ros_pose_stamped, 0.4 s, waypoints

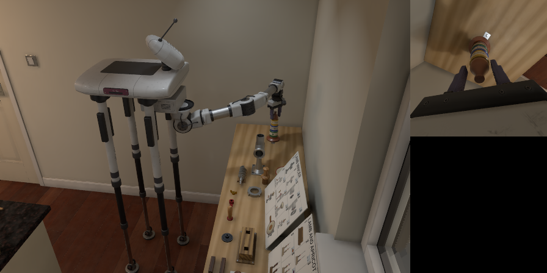R 737 439 174, 0 1 -100, -69 -72 -1, 53. Base. Camera 760 -1635 1235, -20 84 -51, 98 22 -3
pose: {position: {x: 0.7366, y: 0.4385, z: 0.1744}, orientation: {x: -0.928, y: 0.373, z: -0.001, w: 0.005}}
gripper: {position: 0.0532}
base: {forward: 0.0000, left: 0.0000, turn_left: 0.000}

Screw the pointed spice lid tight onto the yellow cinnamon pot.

pose: {position: {x: 0.7361, y: 0.4394, z: 0.1741}, orientation: {x: -0.995, y: -0.098, z: -0.001, w: 0.002}}
base: {forward: 0.0000, left: 0.0001, turn_left: 0.000}
